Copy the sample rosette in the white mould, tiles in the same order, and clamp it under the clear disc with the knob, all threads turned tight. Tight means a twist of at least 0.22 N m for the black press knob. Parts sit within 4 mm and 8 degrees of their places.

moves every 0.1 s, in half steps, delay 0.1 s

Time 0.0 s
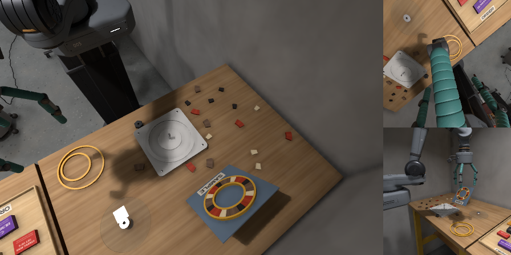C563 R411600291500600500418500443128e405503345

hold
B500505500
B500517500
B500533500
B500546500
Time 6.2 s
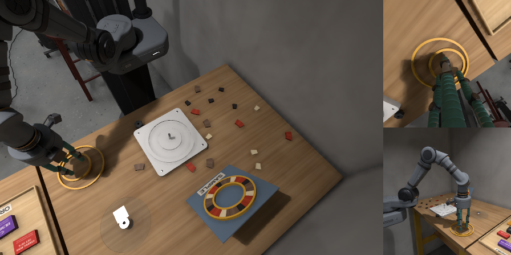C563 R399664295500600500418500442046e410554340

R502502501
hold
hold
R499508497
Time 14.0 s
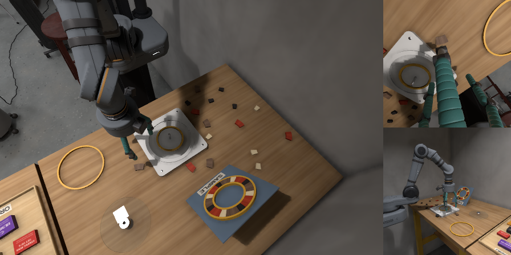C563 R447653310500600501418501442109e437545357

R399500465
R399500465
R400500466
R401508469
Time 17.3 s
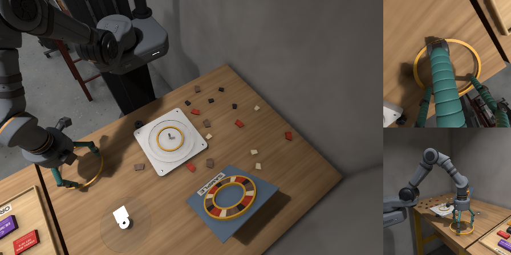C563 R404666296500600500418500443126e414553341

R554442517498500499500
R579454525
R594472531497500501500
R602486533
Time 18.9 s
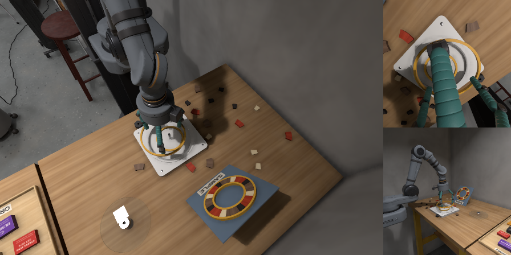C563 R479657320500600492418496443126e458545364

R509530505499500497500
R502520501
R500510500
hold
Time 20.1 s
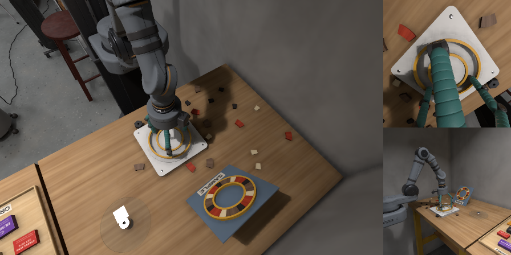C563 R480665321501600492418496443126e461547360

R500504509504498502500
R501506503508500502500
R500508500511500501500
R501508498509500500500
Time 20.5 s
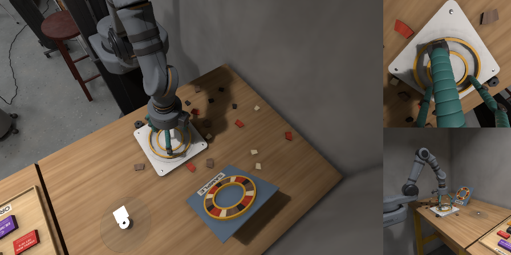C563 R480666322500600497418498442126e461548358

R501504498506500501500
R500502496
hold
R501500498501500498500
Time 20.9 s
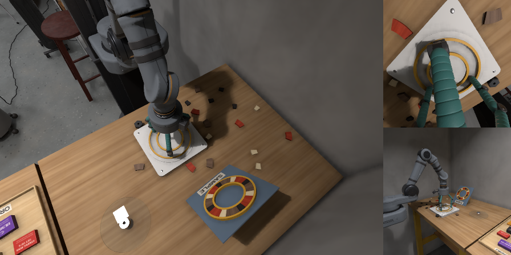C563 R481667322500600500418499442126e462549356

hold
hold
R500498500500500500490
R500496500500500500490
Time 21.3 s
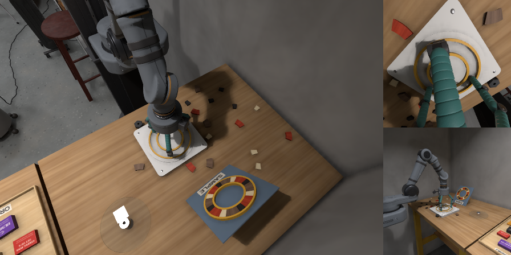C563 R481667322500600500418500442126e462549356

R498498499500500500490
R498496499500500500486
R499484502
R503470504500500500460
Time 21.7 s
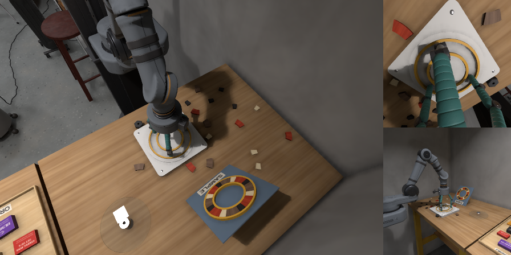C563 R480665321500600500418500442109e461548357

R511450510500496500460
R522440523500494500460
R543456547500492500460
R563482569500490500460
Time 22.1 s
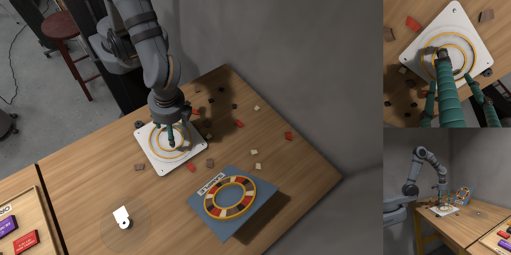C563 R485654327501600500421500439082e459545366

R575496577501488503460
R577500578502488501464
R577502578500490500500
R574502579500490500500
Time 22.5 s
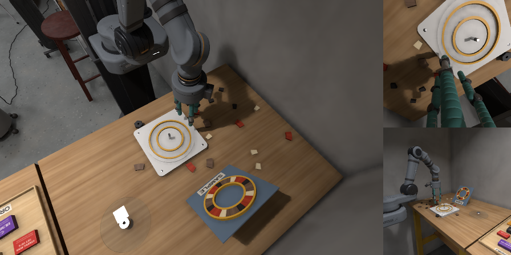C563 R502654344500600499426499433046e468544376

R574500579503490499500
R574502575503490499500
R563512565501490498500
R555522555501492498500
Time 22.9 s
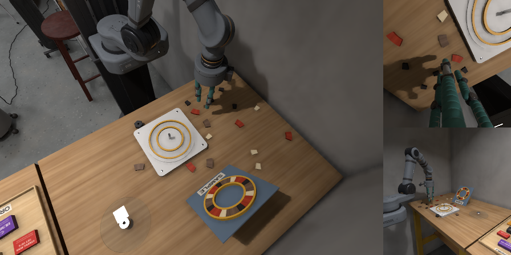C563 R517655360500600500431500427037e477545383

R536532539501494498500
R520538522501494498500
R507534508
R502522501
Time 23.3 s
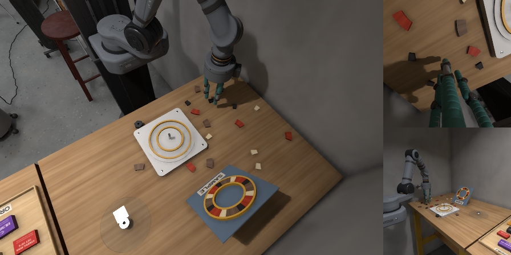C563 R523663366500600500434500425037e485547384

R500510500
hold
R498500499
hold
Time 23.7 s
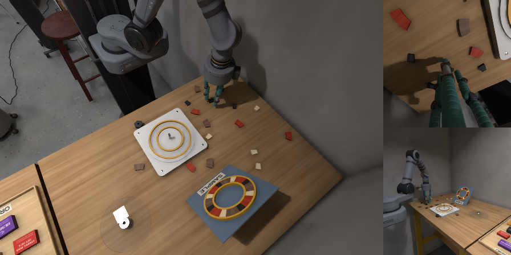C563 R523664366500600500434501425037e486548383

hold
hold
R501508498499502502500
R501516498499504502500
R501518498
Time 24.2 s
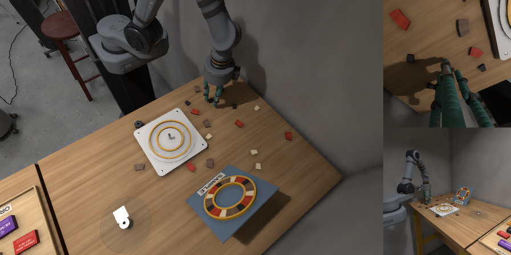C563 R523665366500600500433500425037e487548383

R500516500
hold
R500502500
hold
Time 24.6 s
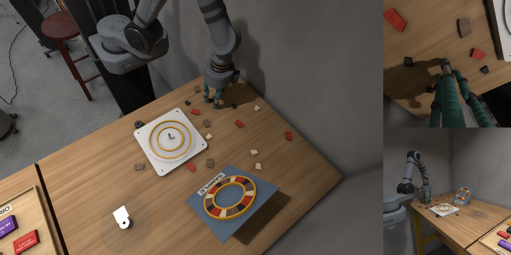C563 R523668366500600500433500426037e489549382

R500500500500500500487
hold
hold
hold
hold
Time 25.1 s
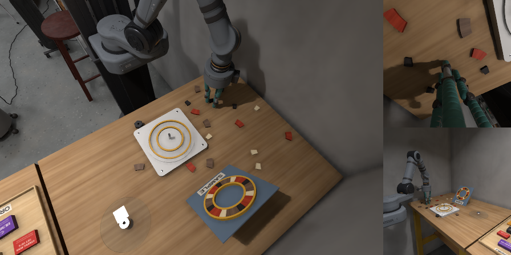C563 R523668366499600500433500426027e489549382

hold
R500502500500500500495
hold
hold
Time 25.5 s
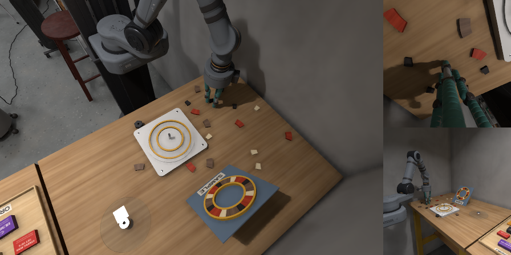C563 R523668366499600500433500426026e489549382

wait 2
R500486500
R499470497
R493452492501500498500
R481440484501498498500
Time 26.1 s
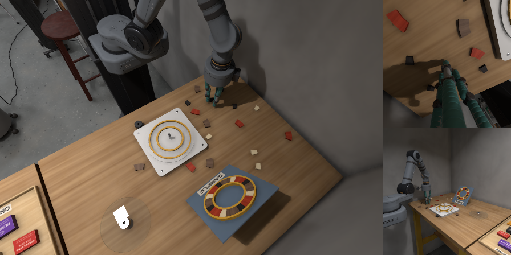C563 R523663365500600500433500426026e484547384

R462440465501494498500
R447448445501492498500
R436466433503494499500
R429482429503494499500
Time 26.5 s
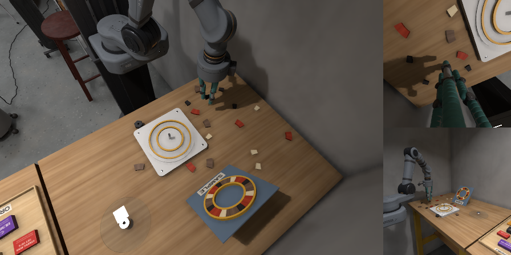C563 R514651356503600500436502423026e470543381

R427494428503492499500
R425498427501492498500
R426500425501494498500
R426500425501494498500
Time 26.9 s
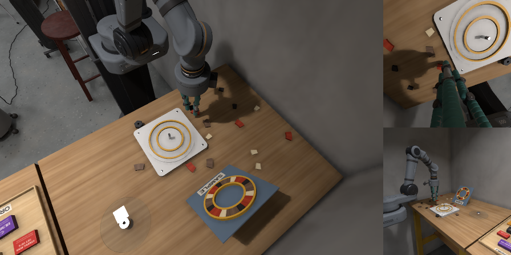C563 R498650340504600503440505420026e460543373

R426502425501492498500
R425502427500492496500
R426502430500494496500
R430506435501494498500
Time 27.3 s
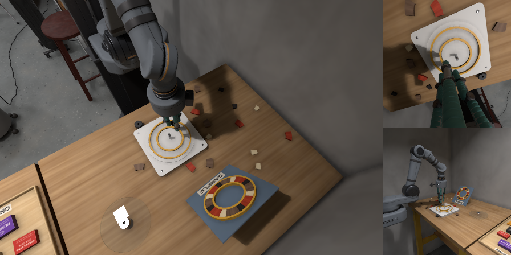C563 R481650324507600504445507417026e451544363

R442516443500494500500
R454528454498496499500
R471536469499496497500
R484538483
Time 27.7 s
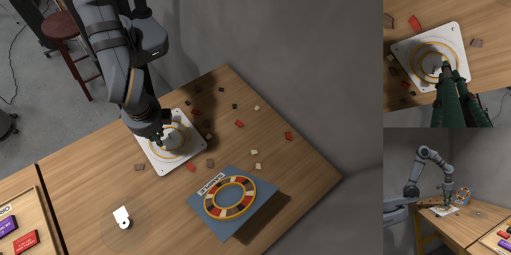C563 R469654313508600505449509415026e446547353

R495532493
R498520499
R501508503
hold
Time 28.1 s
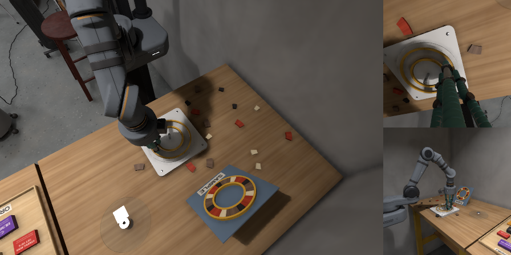C563 R468660311508600505450509414026e447549350

R500500500500498500500
hold
hold
R499504502
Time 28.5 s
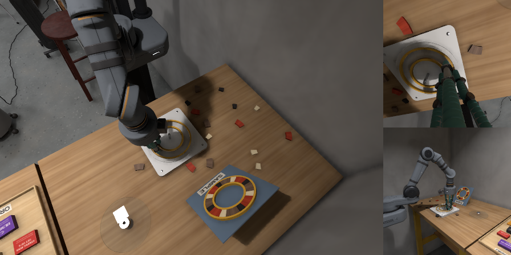C563 R468660311508600505450509414026e447549350

R499508502
R500508500
R500506500
R496504498500502500500
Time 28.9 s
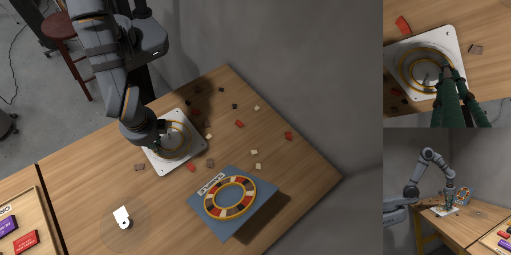C563 R468662311508600505450509414026e447549349

R494502499
R498502499497500505500
R503502499493500510500
R504502500493500510500
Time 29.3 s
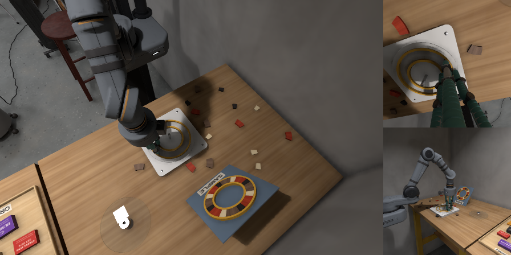C563 R468663311506600504449506414026e449549350

R504502502495500509500
hold
hold
hold
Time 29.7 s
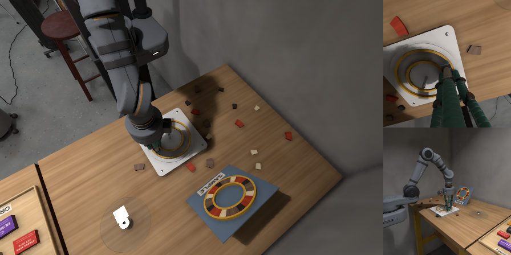C563 R468663311501600501449501414026e451549351

R500500500500500500514
R500500500500500500507
hold
hold
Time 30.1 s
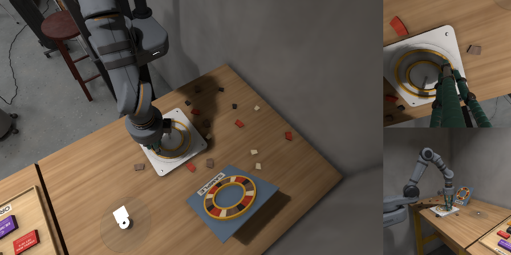C563 R468663311501600501449501414034e451549351

R500498500
R503488499500498500500
R509480496500498500503
R528484485500496500500
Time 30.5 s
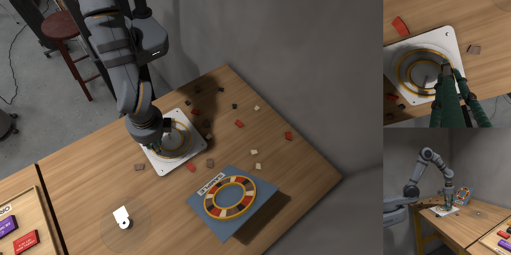C563 R469660311501600501450501413035e451548352

R548494473500492500500
R569502464499488502500
R580502458499488502500
R581500457498488499500
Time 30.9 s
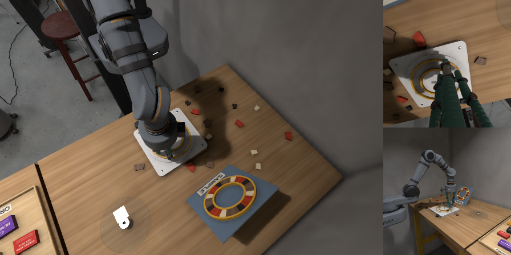C563 R483660304500600501457501410037e460553347

R579500456498486499500
R569500462498488499500
R560502468498490499500
R546510477498492499500
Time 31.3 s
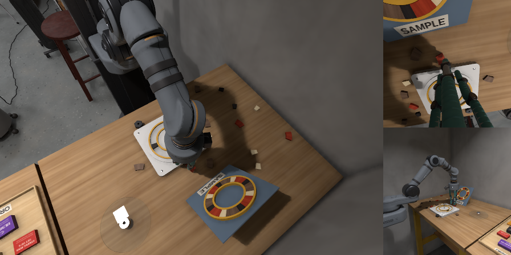C563 R498660296500600501465501406037e470562340

R531518484498494499500
R516518490
R504514497498498499500
R500508500
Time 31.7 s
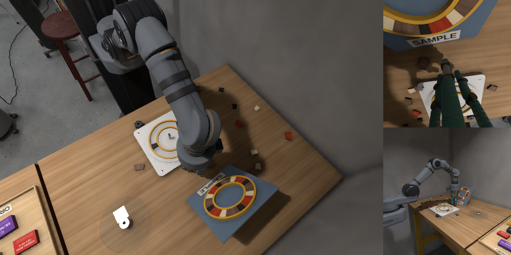C563 R502664293499600501468500405037e473566338

hold
hold
R498508499498498499500
R498518499
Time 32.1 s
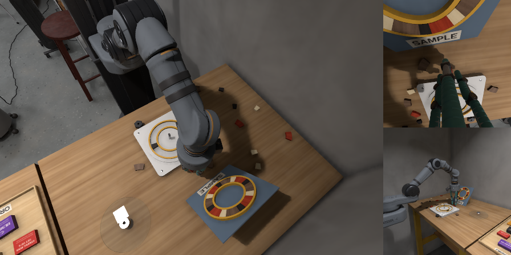C563 R502665293500600500469500405037e473565338

R498520499500498500500
R501516498
R501508498
hold
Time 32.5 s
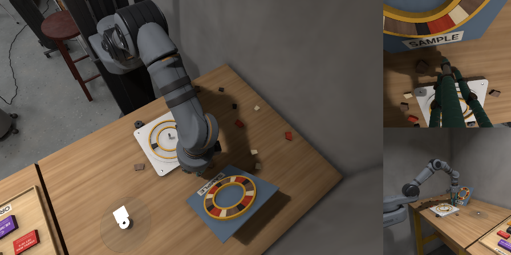C563 R502668293500600500469500405037e473567337

hold
R500500500500500500487
hold
hold
hold
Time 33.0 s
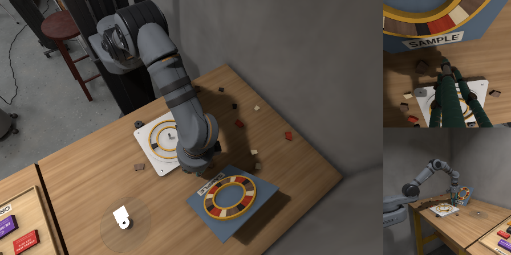C563 R502668293500600500469500405030e473567337

hold
hold
R500500500500500500495
hold
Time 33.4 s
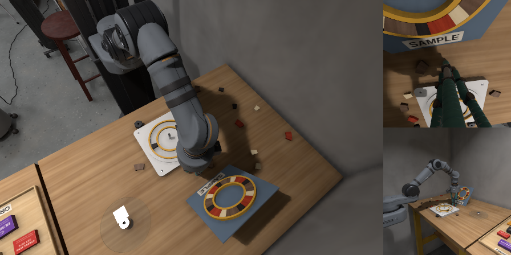C563 R502668293500600500469500405027e473567337

hold
R500486500
R496472503501498498500
R478462511504494497500
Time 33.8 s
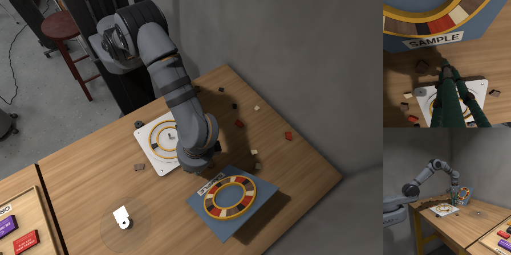C563 R502666293500600500470500405026e473565338

R455460522505488498500
R432472532506484497500
R418486541507484495500
R418496541507484495500
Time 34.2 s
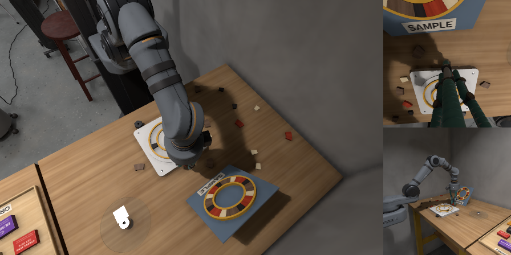C563 R491659299503600503479503402026e461556343

R429500537508484497500
R444502530507488499500
R457502523505492498500
R473506513503494499500
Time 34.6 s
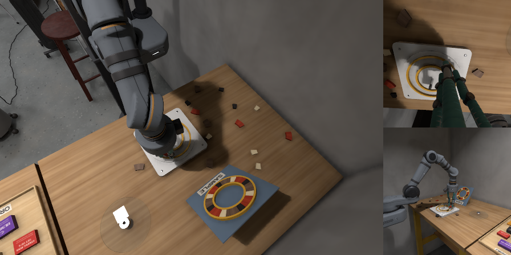C563 R476659306506600507490508401026e451552345

R488510505
R497508501502498501500
R500504500
hold
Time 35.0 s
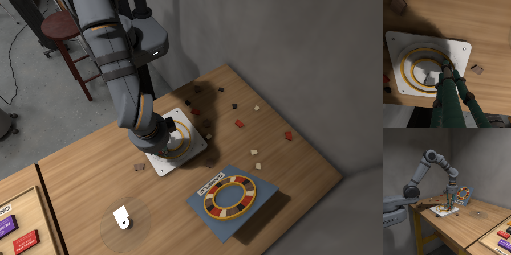C563 R474660307505599509492509401026e451552345

hold
R500504500500502500500
R500508500500504500500
R499508502
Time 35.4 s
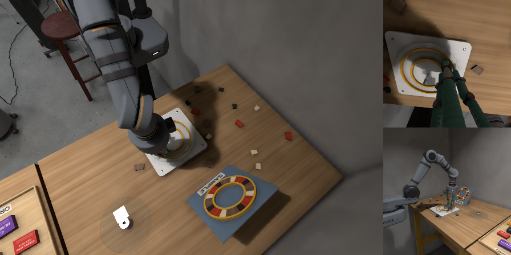C563 R474661307505599509491509401026e451553344

R500506500
R497504496
R496502495498502499500
R496502498495504502500
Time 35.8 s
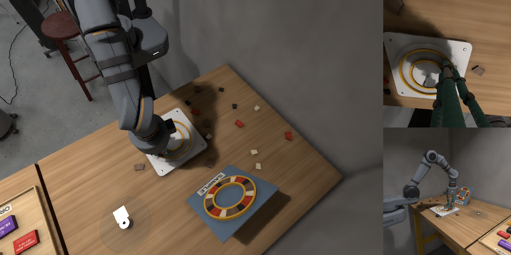C563 R474662307506599508490509401026e451553344

R498502504490504506500
R499502506491506509500
R500502504493508505500
R500502500496504503500
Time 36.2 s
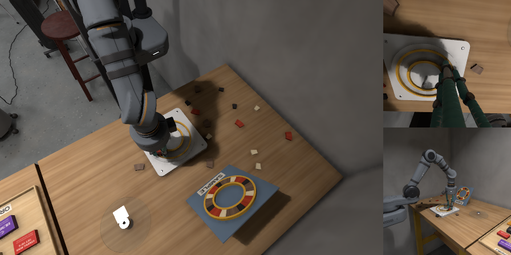C563 R473663307502600502485502401026e452551347

hold
R500500500
hold
R499500502500500500515
